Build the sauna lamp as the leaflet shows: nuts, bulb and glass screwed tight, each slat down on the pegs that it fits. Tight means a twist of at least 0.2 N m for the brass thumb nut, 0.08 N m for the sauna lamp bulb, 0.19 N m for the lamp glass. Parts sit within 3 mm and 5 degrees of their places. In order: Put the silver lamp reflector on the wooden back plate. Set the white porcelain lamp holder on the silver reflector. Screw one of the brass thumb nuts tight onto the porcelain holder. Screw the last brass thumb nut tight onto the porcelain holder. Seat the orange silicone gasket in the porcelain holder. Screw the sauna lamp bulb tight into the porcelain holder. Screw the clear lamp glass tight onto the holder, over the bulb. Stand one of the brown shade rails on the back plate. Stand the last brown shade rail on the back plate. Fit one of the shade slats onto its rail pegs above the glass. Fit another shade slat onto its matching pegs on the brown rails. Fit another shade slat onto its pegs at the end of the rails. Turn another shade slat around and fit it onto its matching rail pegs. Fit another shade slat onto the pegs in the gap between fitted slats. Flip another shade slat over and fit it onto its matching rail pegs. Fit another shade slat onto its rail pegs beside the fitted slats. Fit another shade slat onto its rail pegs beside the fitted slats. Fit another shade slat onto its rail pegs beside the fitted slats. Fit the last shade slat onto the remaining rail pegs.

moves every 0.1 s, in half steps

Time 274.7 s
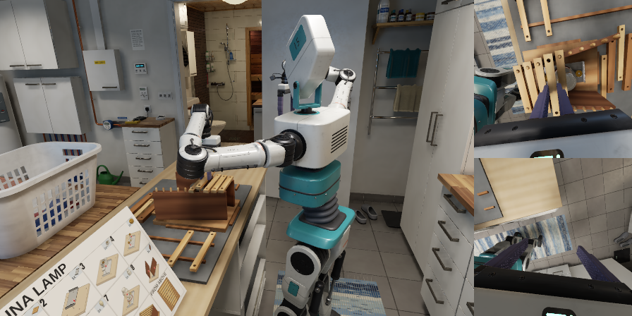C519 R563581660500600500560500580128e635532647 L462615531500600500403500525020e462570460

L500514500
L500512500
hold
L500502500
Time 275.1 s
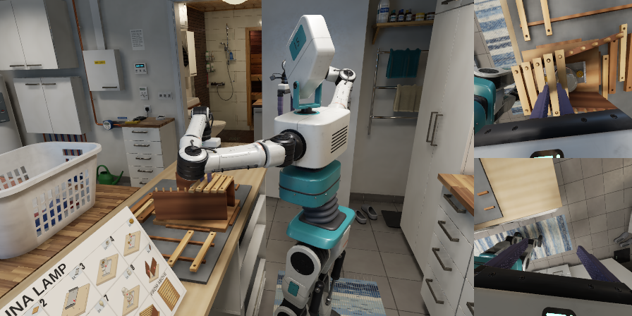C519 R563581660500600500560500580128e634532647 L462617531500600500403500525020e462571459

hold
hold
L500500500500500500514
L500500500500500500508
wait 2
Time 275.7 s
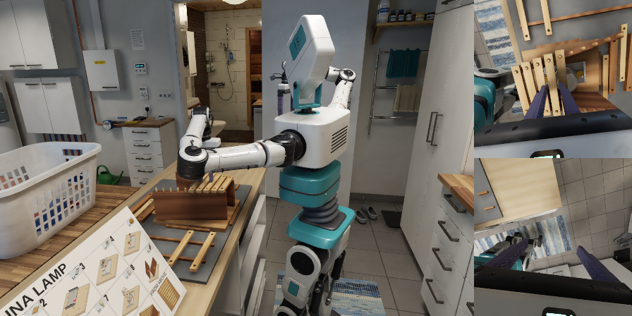C519 R563581660500600500560500580128e634532647 L462617531500600500403500525034e462571459

hold
hold
hold
hold
L500490497
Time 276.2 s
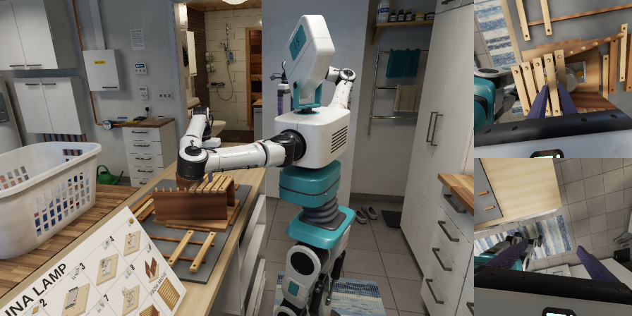C519 R563581660500600500560500580128e634532647 L462617531500600500403501525028e462571459

L497480490
L491480469
L482486445500498500504
L476490420
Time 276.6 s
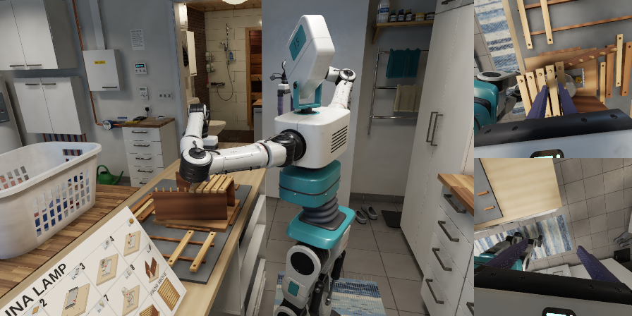C519 R563581660500600500560500580128e634532647 L459613522500600500403500525028e465571454

L473494404
L471500398
L470506397498498501500
L469520399
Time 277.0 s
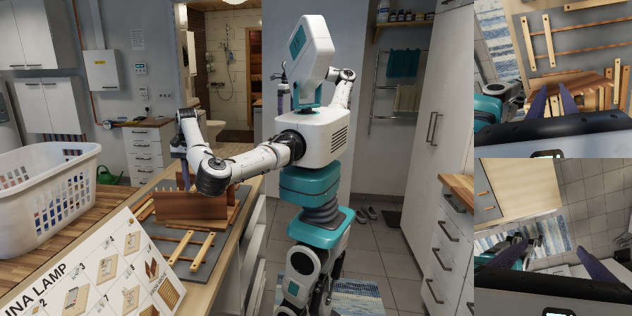C519 R563581660500600500560500580128e635532647 L453614499500600501403500524032e479573436

L470536404
L472554410
Re501500502 L476566417498498501500e563508461
L480576429
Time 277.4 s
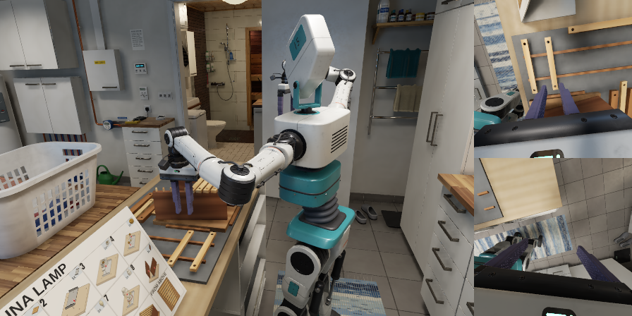C519 R563580660500600500560500580128e635532647 L447627480500600500403500523032e494574425

L482584441
L485580451
L490568465
L495548481
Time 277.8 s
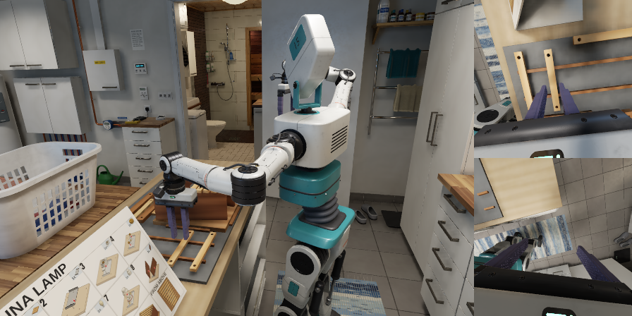C519 R563581660500600500560500580128e635532647 L445643470500600500403500523032e501574422

L498530494
L500514500
hold
hold
hold
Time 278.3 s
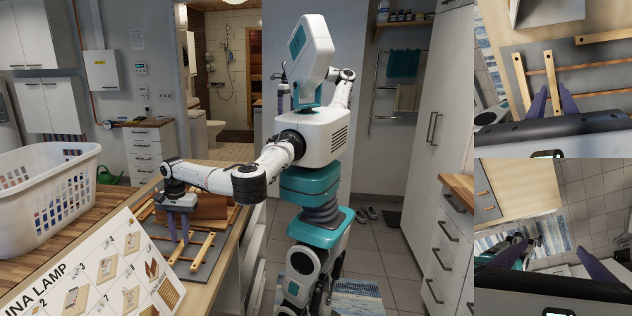C519 R563581660500600500560500580128e635532647 L444646470500600500403500523032e502573422

hold
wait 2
L500510500
L500520500
L498522501502498499500
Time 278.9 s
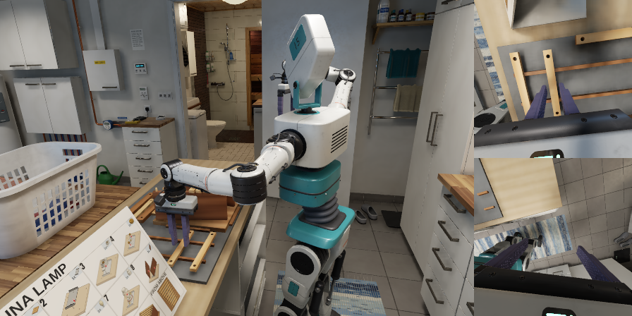C519 R563581660500600500560500580128e635532647 L444649470500600500403500523032e502573422

L498520501e496506501
L500512500500500500500e497508500
hold
L500500500
L500500500500500500478
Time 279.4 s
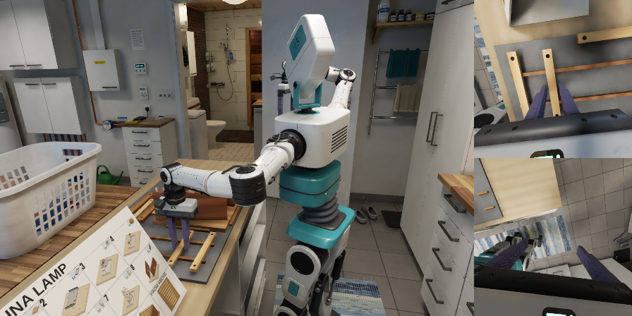C519 R563581660500600500560500580128e635532647 L444651470500600500402500522032e501574422

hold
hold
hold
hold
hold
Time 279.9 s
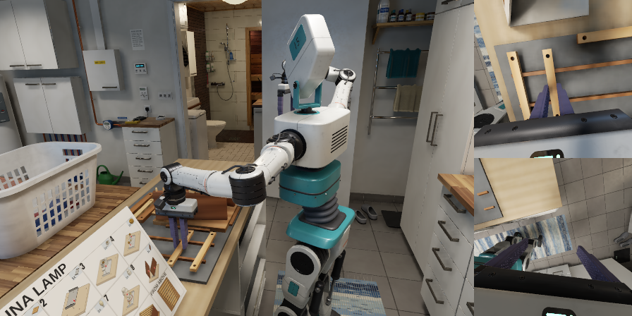C519 R563581660500600500560500580128e635532647 L444651470500600500403500522020e501574422

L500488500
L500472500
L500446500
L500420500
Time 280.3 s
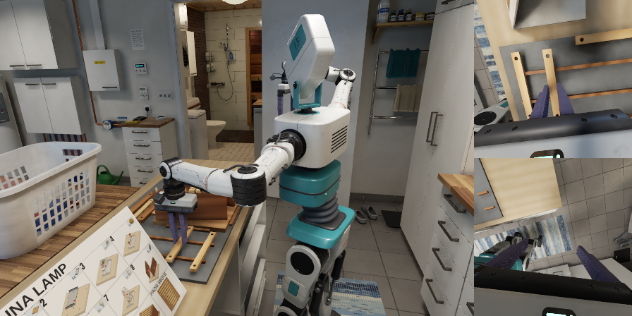C519 R563581660500600500560500580128e635532647 L444644470500600500402500522020e502574422

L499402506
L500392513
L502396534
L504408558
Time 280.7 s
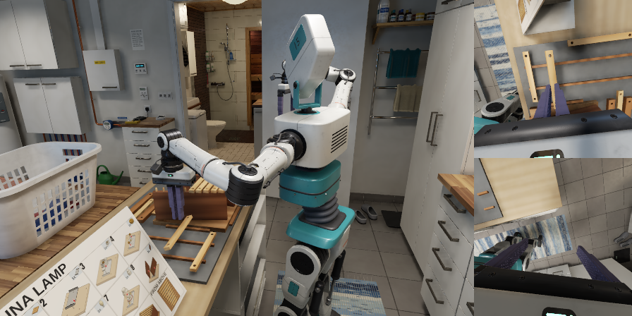C519 R563581660500600500560500580128e635532647 L444621474500600501403499522009e497574424

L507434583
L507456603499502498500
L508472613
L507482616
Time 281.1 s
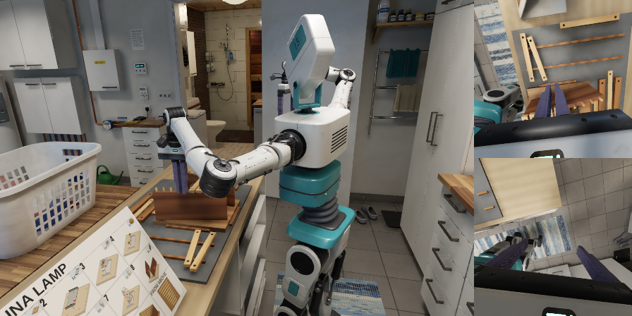C519 R563581660500600500560500580128e635532647 L446610495500600500403500523009e480573435

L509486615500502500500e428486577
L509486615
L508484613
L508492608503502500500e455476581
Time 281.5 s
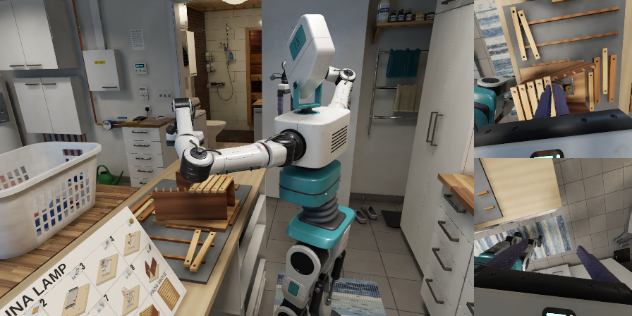C519 R563581660500600500560500580128e634532647 L448607521500600499403500524009e464569455

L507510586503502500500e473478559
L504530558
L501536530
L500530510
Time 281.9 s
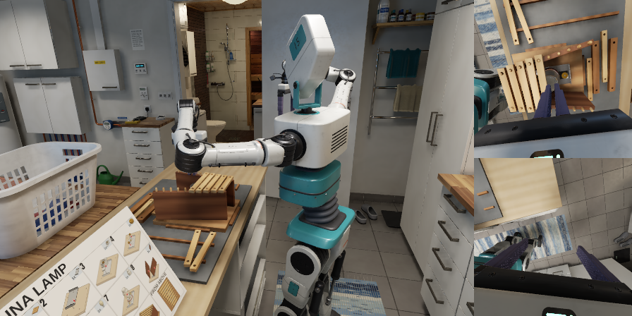C519 R563581660500600500560500580128e634532647 L449611535500600499403500525009e460567465

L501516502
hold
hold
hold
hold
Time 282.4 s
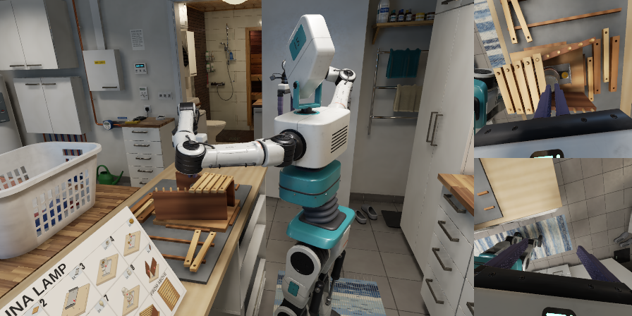C519 R563581660500600500560500580128e635532647 L449613535500600500403500525009e460568464

hold
hold
L500490497
L500482490500500500505
L503484468500498500500
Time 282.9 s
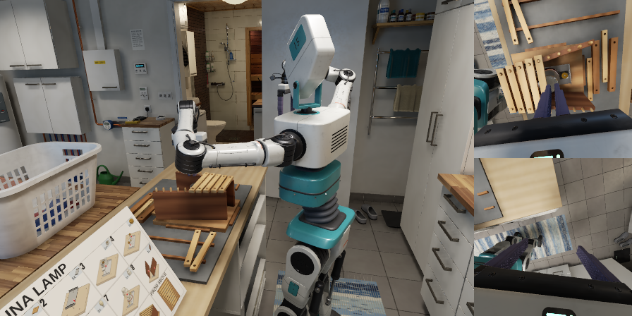C519 R563581660500600500560500580128e635532647 L449611533500600500403500525009e460568464

L506494442500494500500
L507502418500492500500
L508508403499492498503
L509512394499492498500
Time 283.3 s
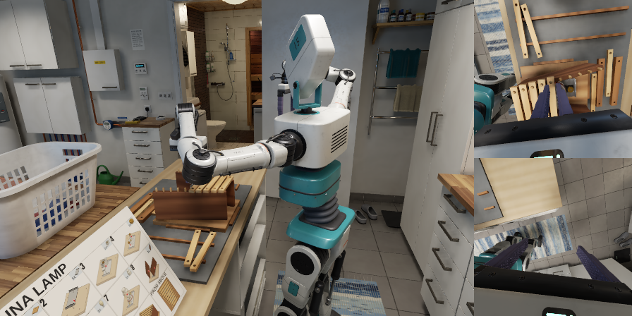C519 R563581660500600500560500580128e635532647 L450612514500600500402500519017e468570449

L509518391500492500503
L509530394500490500500
L508540400499490498504
L507552405497492500500
